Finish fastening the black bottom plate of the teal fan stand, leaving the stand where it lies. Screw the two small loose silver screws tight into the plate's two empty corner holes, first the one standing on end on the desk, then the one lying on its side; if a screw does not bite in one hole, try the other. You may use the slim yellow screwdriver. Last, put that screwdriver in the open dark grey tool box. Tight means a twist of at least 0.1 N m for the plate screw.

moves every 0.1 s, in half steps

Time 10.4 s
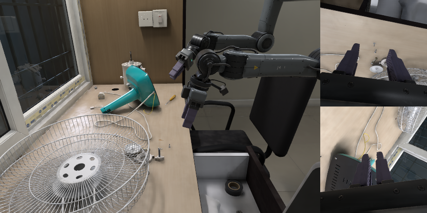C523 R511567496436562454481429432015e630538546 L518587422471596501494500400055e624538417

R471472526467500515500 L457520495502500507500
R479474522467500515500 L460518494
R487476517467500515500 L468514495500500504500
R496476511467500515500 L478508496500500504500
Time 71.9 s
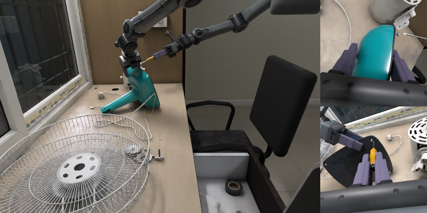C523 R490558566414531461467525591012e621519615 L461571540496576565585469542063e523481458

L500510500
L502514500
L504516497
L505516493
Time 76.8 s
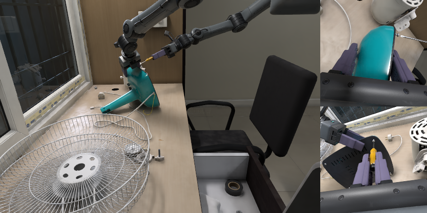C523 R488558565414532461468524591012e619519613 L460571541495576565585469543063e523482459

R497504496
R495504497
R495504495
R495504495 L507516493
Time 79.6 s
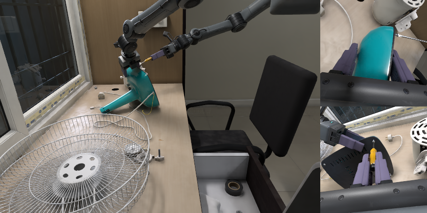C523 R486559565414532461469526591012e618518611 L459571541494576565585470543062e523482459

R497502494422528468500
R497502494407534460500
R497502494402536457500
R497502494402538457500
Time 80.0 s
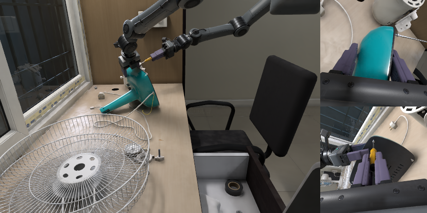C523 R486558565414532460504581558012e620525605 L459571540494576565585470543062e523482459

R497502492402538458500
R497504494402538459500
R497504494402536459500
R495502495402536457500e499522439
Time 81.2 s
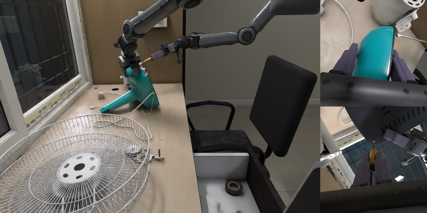C523 R486558565413531461525461412012e621534579 L459571540494576565585470544062e523482459

R497502494402536457500e498498498
R497502494402536457500e498496500
R497504496402536459500e498496498
R497504496402536458500e497498494
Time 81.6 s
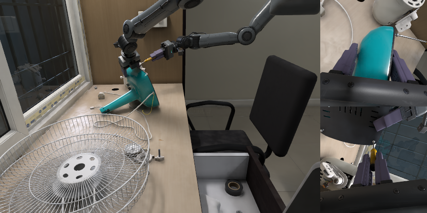C523 R486559565413532461484409461012e621534579 L459571540494576565585470544062e523482459

R497502494402536457500e497498496
R497502494402536457500e498498500
R497504494402536457500e498496498
R497504494402536457500e497496494
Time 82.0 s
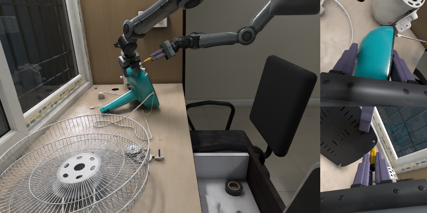C523 R486559565414532461454419536012e621534579 L459571540494576565585470544062e523482459

R497504494402538457500e495498483
R497504494402538457500e495498481
R499504494409534460500e496496488
R497504494444522476500
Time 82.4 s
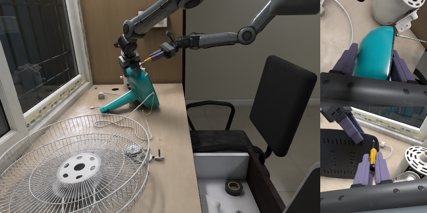C523 R486559564414532461452474584012e621534576 L459571540494576565585470544062e523482459

R497504494478508491500
hold
hold
hold
hold
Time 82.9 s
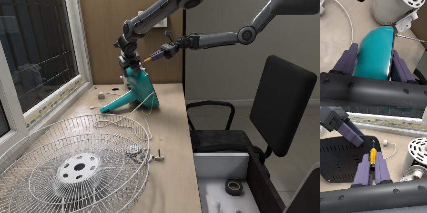C523 R486559564414532461456491590012e620534576 L459571540494576565585470544062e523482459

hold
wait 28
R502502498500500500500 L502502498500500500500
hold
hold
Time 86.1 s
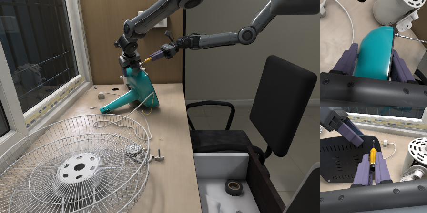C523 R486559564413532461457491590012e620534576 L459571540492576565585471544061e523482459

hold
hold
hold
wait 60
R502500500524490508500
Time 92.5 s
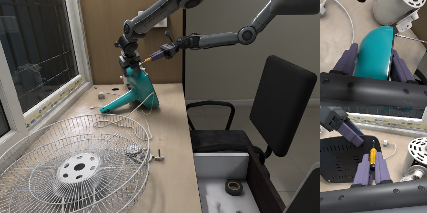C523 R486559564413532461456489589012e620534576 L459571540492576565585471544061e523482459

R504500499548482521500
R504498501565476528500
R505498503576472533500
R507496505585468537500
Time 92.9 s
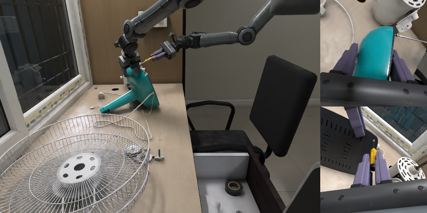C523 R487559565414532461450437559012e622534583 L459571540492576565585471544061e523482459

R507496505591464540500
R504498501594464542500e506486564
R502496502594464542500
R502498502594464542500
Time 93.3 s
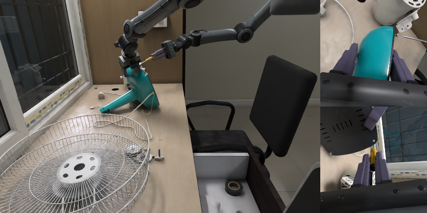C523 R488558565414532460471405487012e623532596 L459571540492576565585471544061e523482459

R502498500596464542500
R502500498596466542500
R500498498596466542500
R500498498596464542500e489464544 L504506497
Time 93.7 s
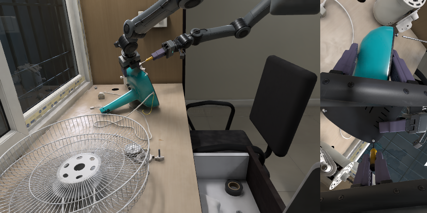C523 R488558565414532461512437423012e622526606 L459571540492576565585471544061e523482459

R500500500594464542500 L502510498
R502500500594464542500 L504514497
R504500497596466542500 L503516495
R501500496596466542500e482456529 L505516495
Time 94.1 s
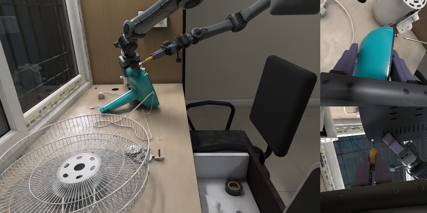C523 R488557565414532461545512411012e619518614 L459572541492576564584471545061e523482459

R502502498596464542500
R502500500596464542500 L507516493
R504502497594464542500
R505502495594464542500
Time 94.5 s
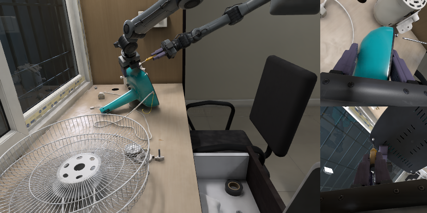C523 R488558565414532460548578460012e614508618 L459572541492576564584471545061e523482459

R503502495596466542500e475454508
R503502495596466542500
R502502498594464542500
R504502499594464542500e473454494
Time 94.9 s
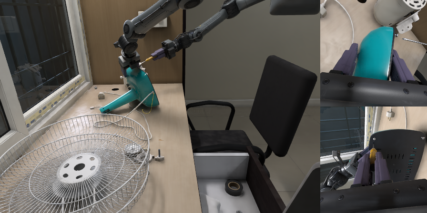C523 R488558565414532461518592536012e609499619 L459572541492576564584471545061e523482459

R504502499596464544500
R502502500596466544500
R502504500596466542500e484476490
R502502500596464542500e493490497
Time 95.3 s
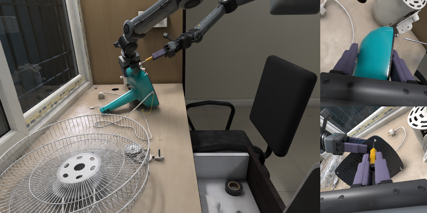C523 R488558565414532461476542588012e604490617 L459572541492576564584471545061e523482459

R502502500596464542500e498498498
R502500498594464542500e498500498
R502500498587468539500e500502500
R502502500555480526500
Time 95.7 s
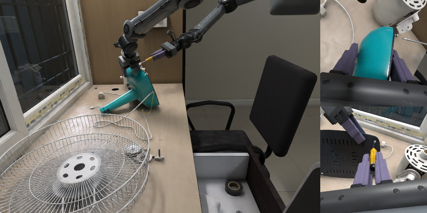C523 R488558565414532461452471583012e604490617 L459572541492576564584471545061e523482459

R504502499520492509500
hold
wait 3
R504502497
R506504497
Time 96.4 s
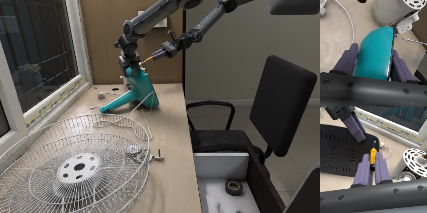C523 R488558565414532461451467581012e603490617 L459572541492576565584471545061e523482459

hold
hold
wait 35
R498502502
R493504505500500498500
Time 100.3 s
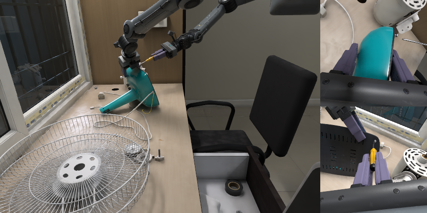C523 R488558566414532461451467581012e603490617 L459572541492576565584471545061e523482459

R492506503
R495504497
R497504496
R497504496
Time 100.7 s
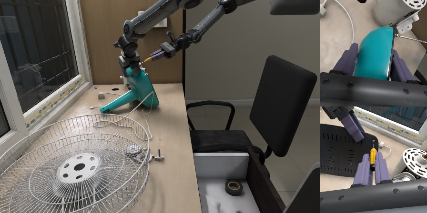C523 R486559566414533461451468581012e603491615 L459572541492576565584471545061e523482459

R497504496
R497504494
R495504495
R493504493493504497500
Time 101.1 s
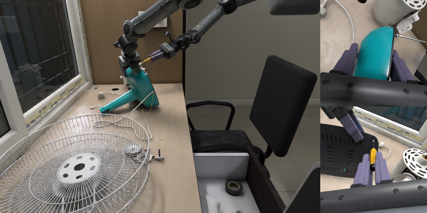C523 R485559566414532461451468581012e602492614 L459572541492576565584471545061e523483459

R493504491461516482500
R497502492424528465500
R499502496406534458500
R499502496402536458500
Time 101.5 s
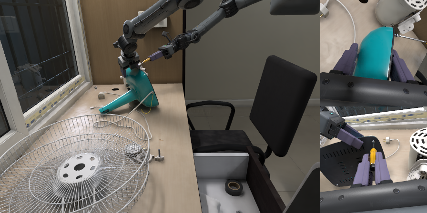C523 R484560565414533460461509592012e606498615 L458572540491576564584471546061e523483459

R499502496402538458500
R499500496402538457500
R498500498402536457500
R500502498402538458500
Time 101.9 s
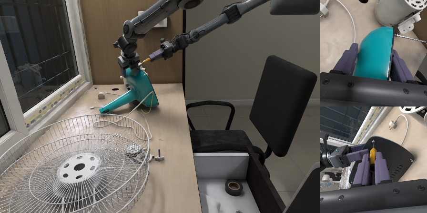C523 R484560565415533460505582557012e611508615 L458572540491576564584471546061e523483459

R499502496402538458500
R498500498402538458500
R498500498402536457500
R498500498402538457500
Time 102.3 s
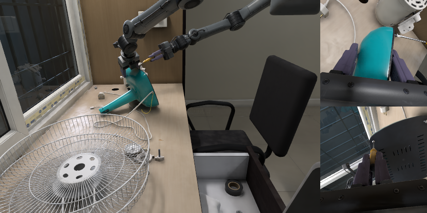C523 R484560565415533459542589484012e615517610 L458572540491576564584471546061e523483459

R498502498402538459500
R498502500402538459500e511532466
R498500500402538458500
R498500500404538456500
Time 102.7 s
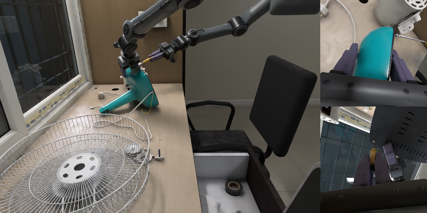C523 R484560565414532460550536421012e618524604 L458572540491576564584471546061e523483459

R498502498404538458500
R498502498402538459500
R498502500402538458500
R498502500402538459500
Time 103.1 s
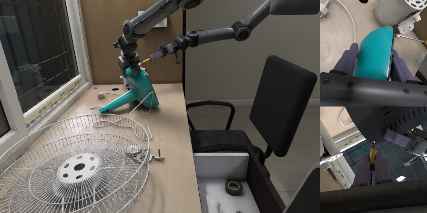C523 R484560565414532460525458413012e619530594 L458572540491576564584471546061e523483459

R500502500402538459500
R500502498402538459500
R498502498404538456500
R498502498404538456500e493502455
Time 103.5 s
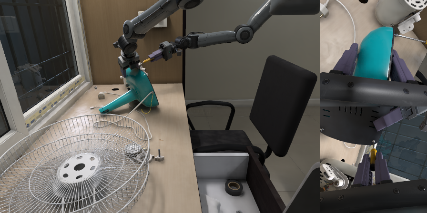C523 R484560565414532460483409463012e619532582 L458572540491576564584471546061e523483459

R500504498402538459500e499500478
R500504498402538459500e499500492
R498502498404538456500e497498494
R498502498411534459500e497498492
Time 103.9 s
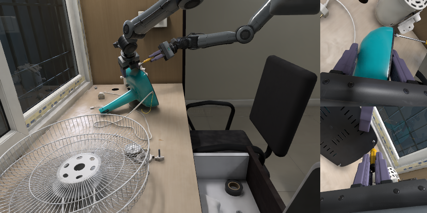C523 R484560565414532460453421539012e619532579 L458572540491576564584472546061e523483459

R500502498443522474500
R500502498480510491500
hold
hold
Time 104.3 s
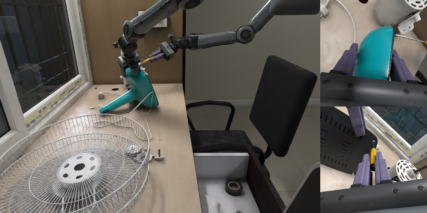C523 R484560565414532461449439561012e619532578 L458572540491576564584472546061e523483459

hold
hold
hold
hold
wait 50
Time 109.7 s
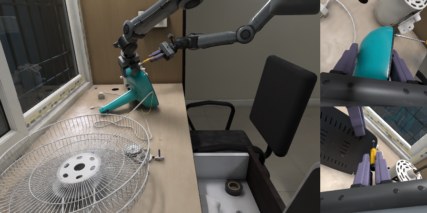C523 R484560565414532461449439561012e619532578 L458572540491576564585472545061e523483459

R504500501513496504500
R509498503526492512500
R513498506548484521500
R515498508561478527500e517506542
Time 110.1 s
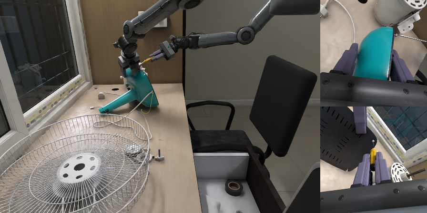C523 R485559565414532462452423543012e621534581 L458572540491576565585472544061e523483459

R511500504541484518500
R506500501513494506500
hold
hold
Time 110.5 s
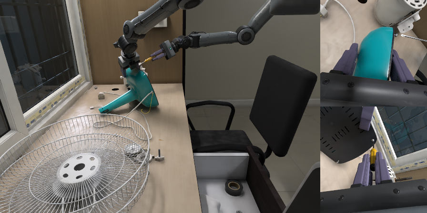C523 R486559566414532461457413525012e622534585 L458572540491576565585472544061e523483459

hold
hold
hold
R504502501
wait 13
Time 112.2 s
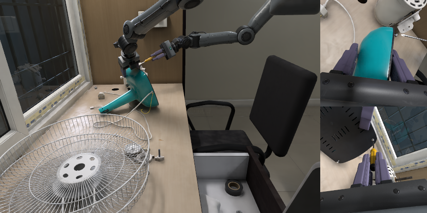C523 R486559566414532461457413525012e622534585 L458572540491576565585472544061e523483459

R502502500541484518500
R502502500582470536500
R504502501594466542500
R504502499594464542500
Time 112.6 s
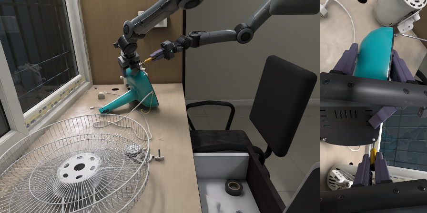C523 R486559566413532461482408465012e622532592 L458572540491576565585472544061e523483459

R504500499594464542500
R504500501594466542500e496476551
R504502499596466542500
R502502500595466540500
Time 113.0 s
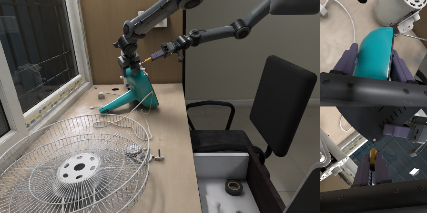C523 R486559566413531461524457413012e621527603 L458572540491576565585472544061e523483459

R502502500593466540500
R504500501594464542500
R504500499596464542500
R504500499594466542500e483460533
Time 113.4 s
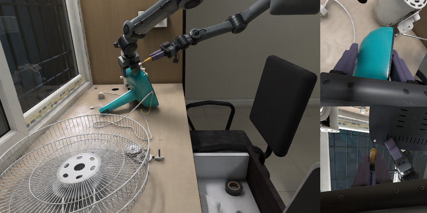C523 R486559566414531460549534420012e619520611 L458572540491576565585472544061e523483459

R504502497594466542500
R504502499596466542500
R504500497594466542500
R504502499594466542500
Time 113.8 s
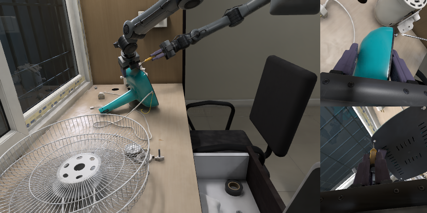C523 R486559566414531460544585471012e615511616 L458572540491576565585472544061e523483459

R504502499594466542500
R502502500596466542500e473452506
R504502499595466540500
R504500499593466540500
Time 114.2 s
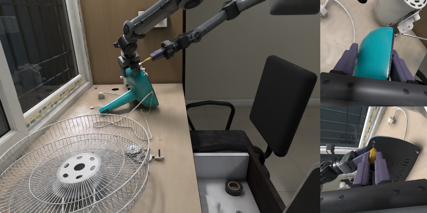C523 R486559566414532461507584554012e609501618 L458572540491576565585472544061e523483459

R504502497594464542500
R504502497594464542500
R504502497594466542500
R504504499596466542500e482472489
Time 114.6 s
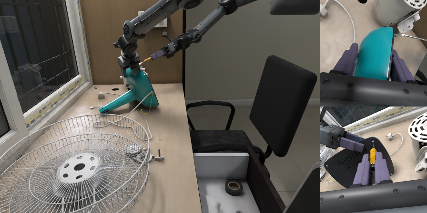C523 R486559566414532461467523592012e604492616 L458572540491576565585472544061e523483459

R504504499596466542500e495492497
R504502499587468539500e502504502
R504502499554480524500
hold
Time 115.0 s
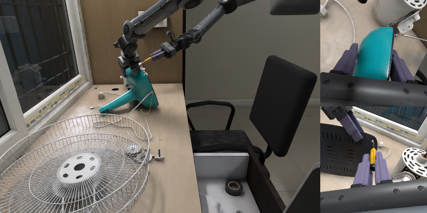C523 R486559566414532461451467581012e603491616 L458572540491576565585472544061e523483459

hold
hold
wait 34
R501506496
R501508492
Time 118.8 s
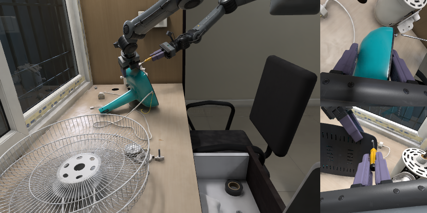C523 R486559566414532461451468581012e603491615 L458572540491576565585472544061e523483459

R501506492
R499504496
R497504496
R497504496
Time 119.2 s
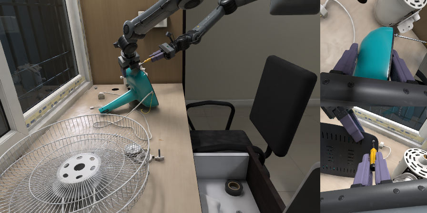C523 R485560565414532461451468581012e602492614 L458572540491576565585472544061e523483459

R495504497
R495506495493502495500
R493506495460514480500
R495506493423528463500
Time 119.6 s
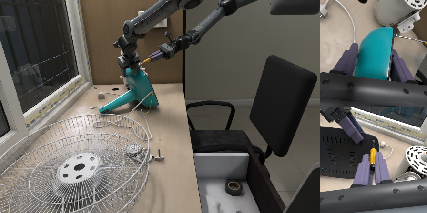C523 R484560565414532461453481587012e603494613 L458572540491576564585472545061e523483459

R499506494408534458500
R499506494404536456500
R499506494402536455500
R497504494404536454500
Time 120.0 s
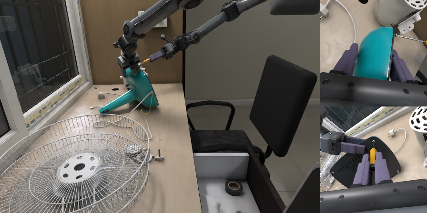C523 R484560564414532460483556581012e609504615 L458572540491576565585472545061e523483459

R497504494404536454500
R497504494404536456500
R499506494402538457500
R499504494402538455500
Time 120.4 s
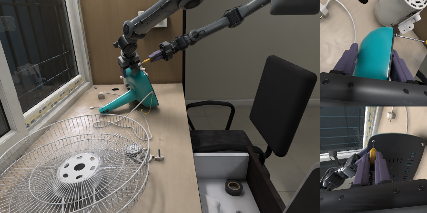C523 R484560564414532460525594522012e613513612 L458572540491576564585472545061e523483459

R497504494404536456500
R497504496404536456500
R497504496402536457500
R497504496402536457500
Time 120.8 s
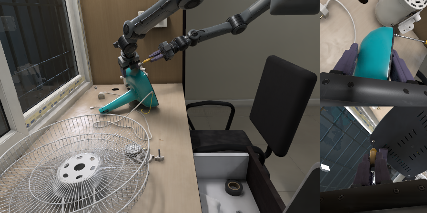C523 R484560564414531460550569448012e617522606 L458572540491576564585472545061e523483459

R497504494402538455500
R497504494402538455500
R497506496402536457500
R497506496404536456500
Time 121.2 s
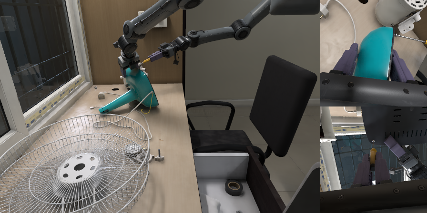C523 R484560564414531460541497409012e619528597 L458572540491576564585472545061e523483459

R497506496404536456500e499514454
R499506496402536457500
R499506496402536457500
R499506494404536454500
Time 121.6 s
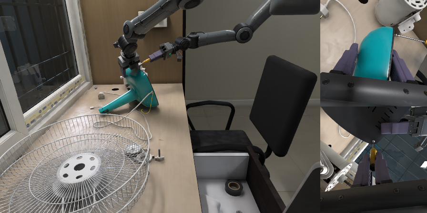C523 R484560564413531461505427432012e620532587 L458572540491576564585472545061e523483459

R499506494404536454500
R499506494402536457500e492500461
R499506494402538457500e496498484
R499506496402536455500e496496499
